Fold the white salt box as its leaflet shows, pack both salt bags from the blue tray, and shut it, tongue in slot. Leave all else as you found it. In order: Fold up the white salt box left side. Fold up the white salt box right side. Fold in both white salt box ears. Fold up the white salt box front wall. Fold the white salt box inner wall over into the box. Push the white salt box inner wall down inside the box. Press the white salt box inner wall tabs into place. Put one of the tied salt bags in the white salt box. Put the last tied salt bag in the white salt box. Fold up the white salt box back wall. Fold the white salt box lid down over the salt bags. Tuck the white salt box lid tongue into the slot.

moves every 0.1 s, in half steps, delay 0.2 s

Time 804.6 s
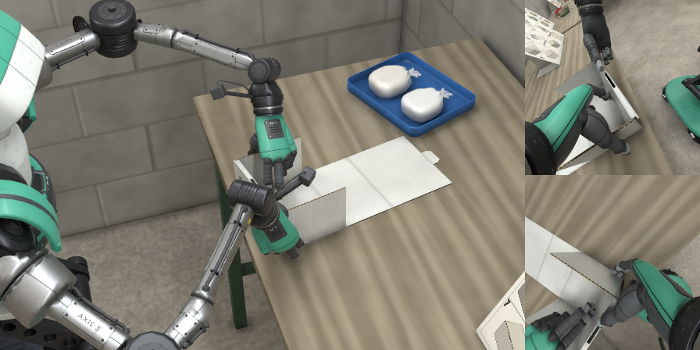C541 R493795551493551585544579456091t512492624i523599625m506597626r490540566l479539560e442772451 L483796583480598502465491593096t516511623i520402626m506395625r490460566l479461559e411736636

Rt503525503 Lt499497500i507506501
Rt503524503 Lt499496501i507505501
Rt504524503 Li507503501
Lt499497501i506503500
Rt504524503 Lt499498500i506502500
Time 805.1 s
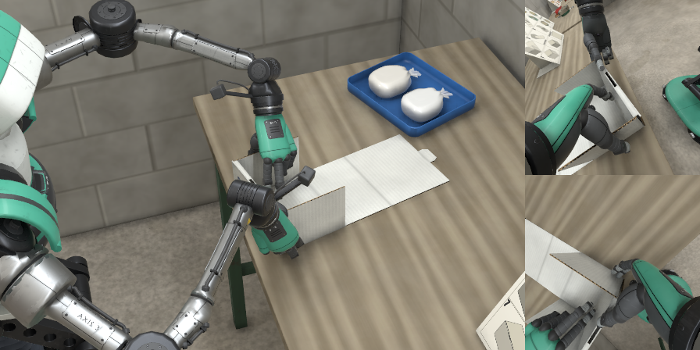C541 R493795551493551586544579457091t512492624i523599625m506597625r490540566l479539560e442772451 L483796583480598502465491593094t516509623i523404627m506395625r490460566l479461559e411736636

Rt505524503m499495500 Li506501500
hold
Li506501500
R501504502498500501500m500498500 Li503500500
Rt499503500
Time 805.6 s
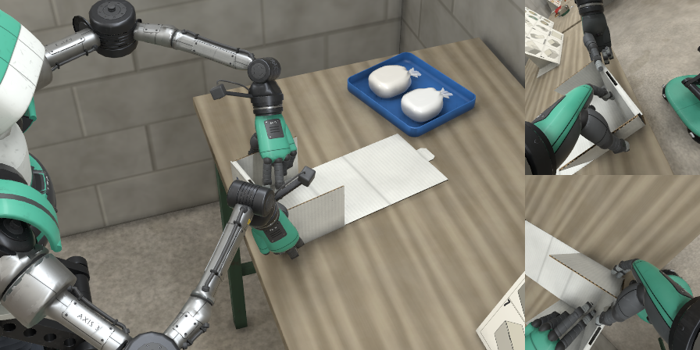C541 R493796551493552585544578456078t517503626i523599625m506595625r490540566l479539560e442772451 L483796583479598502465491593093t515507623i526404627m506395625r490460566l479461559e411736636

Rt498497500m501500501
R498500501t497488499m501501501 Li499499499
Rt497484498m501502500 Li499498499
Rt498486498 Li498498499
Rt499491499m500502500 Li499501501
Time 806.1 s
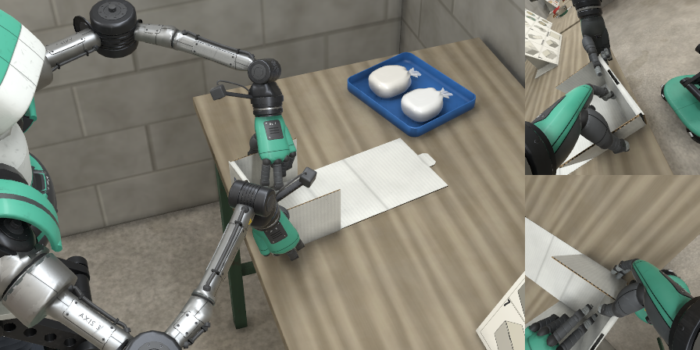C541 R493796551493553585543578455072t517509627i523599625m506595626r490540566l479539560e442772451 L483797583479598502466490594093t515507623i528404627m506395625r490460566l479461559e411736636

Lt500500501i498502501
Li498501500
Rm500501500 Lt500499500i498499499
hold
Li499500501
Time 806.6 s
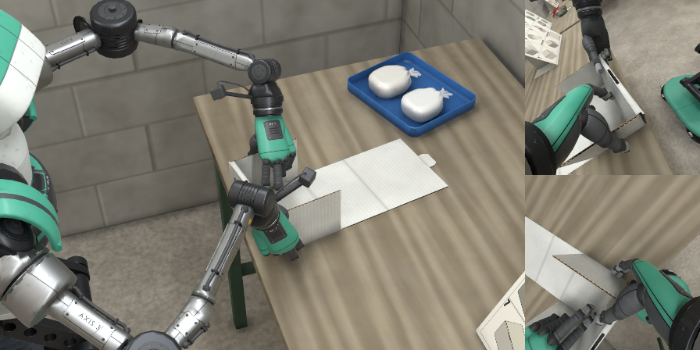C541 R493796551493553585543578455088t515495625i523599625m506598626r490540566l479539560e442772451 L483797583479598502466490594094t515509624i524405627m506395625r490460566l479461559e411736636

Li500501501
Li501500500
Li501499499
Li501498499
Li501498499
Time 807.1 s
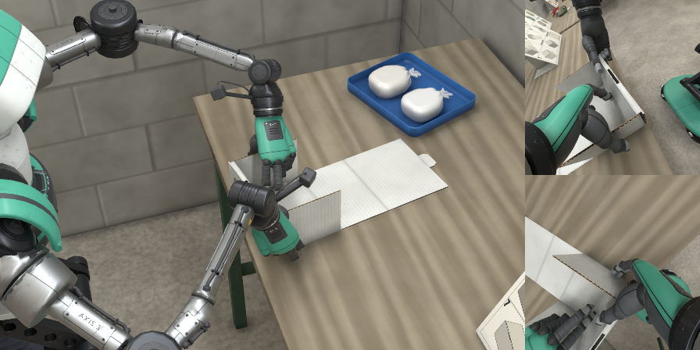C541 R493796551493553585543578455088t515495625i523599625m506598626r490540566l479539560e442772451 L483797583479598502466490594093t515507623i522404627m506395625r490460566l479461559e411736636

hold
Lt501500500i501499500
hold
Rm500500499 Li501501501
hold
Lt499500500i501501500
Rr500501500
